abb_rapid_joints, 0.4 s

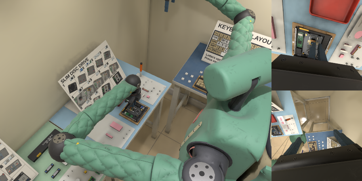R joints -27 87 54 105 95 -116 14, 543 -718 1226, 0 0 -100, 0 -100 0, 110. L joints 80 11 -99 112 -104 83 -82, 534 -184 842, 0 0 -100, -8 -100 0, 9. Torso joints 672. Camera 174 535 1978, 27 -57 -78, -90 -44 0
T_ROB_R: MoveAbsJ [-27.1,87.4,53.9,104.8,94.5,-116.2,14.1], vmax, fine, tool0;
T_ROB_R: g_MoveTo 110.0;
T_ROB_L: MoveAbsJ [80.0,11.3,-99.4,112.0,-103.7,83.0,-82.3], vmax, fine, tool0;
T_ROB_L: g_MoveTo 8.6;
Set_torso [671.8];

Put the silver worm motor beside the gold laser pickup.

T_ROB_L: MoveAbsJ [78.4,9.3,-97.4,110.2,-103.6,83.4,-68.8], vmax, fine, tool0;
T_ROB_L: g_MoveTo 19.6;
